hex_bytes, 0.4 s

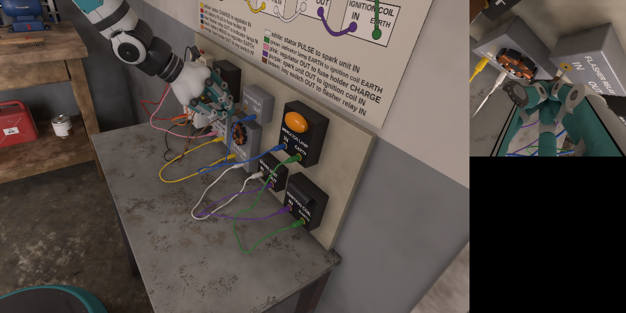R -3 331 645, 75 63 18, 32 -11 -94, 4, tips 0 -9 148, 8 -1 148, 3 8 150, -8 10 147, -11 -5 146. Base. Camera 553, 3 59 80, 100 -5 0

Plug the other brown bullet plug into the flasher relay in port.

8067DE80F800800800FFF800800800800800800800800800800800800800800800800800800
